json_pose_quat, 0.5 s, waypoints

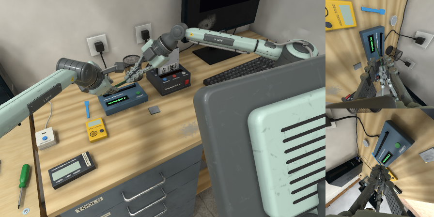R 734 23 134, 35 64 -68, -80 -17 -57, 2. L 709 103 145, 58 -40 -71, 81 16 57, 22. Camera 97 219 579, 66 -33 -68, -48 -88 -4
{"right": {"position": [0.734, 0.023, 0.134], "rotation": [0.396, -0.764, 0.508, 0.034], "gripper": 0.002}, "left": {"position": [0.709, 0.103, 0.145], "rotation": [0.378, 0.644, 0.662, 0.062], "gripper": 0.022}}

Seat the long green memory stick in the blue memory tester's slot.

{"right": {"rotation": [0.397, -0.764, 0.508, 0.034], "gripper": 0.000}, "left": {"position": [0.720, 0.095, 0.131], "rotation": [0.380, 0.642, 0.663, 0.059]}}
